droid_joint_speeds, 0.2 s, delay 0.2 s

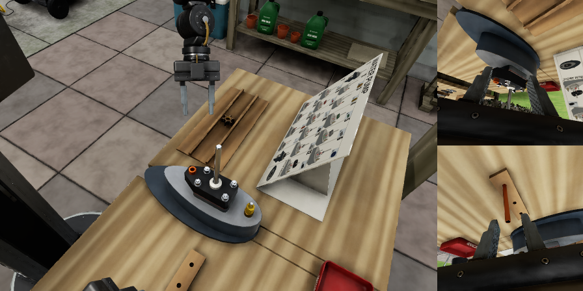R joints 80 31 -101 112 -51 -19 96, 486 -86 929, 17 40 -90, -92 39 0, 34. L joints 64 83 -85 124 -40 5 61, 403 345 980, 27 -57 -78, 91 42 0, 54. Torso joints 817. Base. Camera 602 -128 1468, -18 61 -77, 94 34 5

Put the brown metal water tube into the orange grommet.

[0.00, 0.00, 0.00, 0.00, 0.00, 0.00, -0.01, 0.69, 0.00, 0.00, 0.00, 0.00, 0.00, 0.00, 0.01, 0.51, 0.000, 0.000, 0.000, 0.00]
